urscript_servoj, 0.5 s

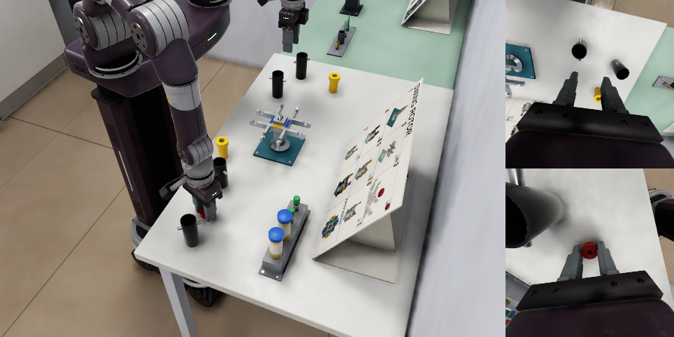R joints 14 34 63 79 -1 4 -91, 348 -261 17, 0 0 -100, -98 22 0, 30. L joints 28 11 35 127 1 7 -19, 270 298 183, 0 0 -100, -17 99 0, 44. Torso joints 826. Base. Camera 858 -773 920, -39 56 -73, 84 55 -3
servoj([0.2449, 0.5886, 1.1014, 1.3809, -0.0120, 0.0682, -1.5869]) # right
rq_move(174) # right
servoj([0.4828, 0.1865, 0.6178, 2.2128, 0.0237, 0.1257, -0.3377]) # left
rq_move(136) # left
set_torso([0.826])
set_base([0.000, 0.000, 0.0000])

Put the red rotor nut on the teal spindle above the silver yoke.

servoj([0.1656, 0.4535, 1.0648, 1.4820, -0.0131, 0.1363, -1.6581]) # right
rq_move(255) # right
